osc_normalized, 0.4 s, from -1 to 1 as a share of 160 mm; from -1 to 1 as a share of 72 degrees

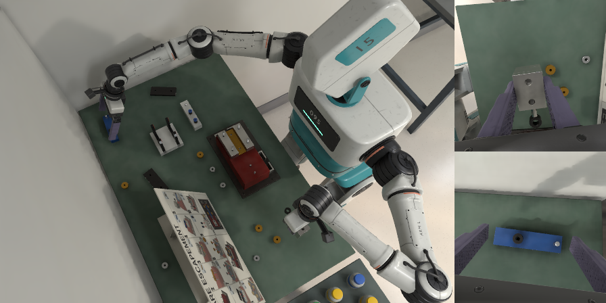R 693 -493 876, 40 -5 -91, -11 -99 0, 128. L 315 215 979, 0 -1 -100, 100 6 0, 40. Base. Camera 633 356 2118, -20 -37 -91, -87 50 -1

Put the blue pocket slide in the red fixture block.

[-0.005, 0.006, -0.125, 0.000, 0.000, 0.000, -1.00, 0.000, 0.000, 0.000, 0.000, 0.000, 0.000, 1.00, 0.000, 0.000, 0.000]
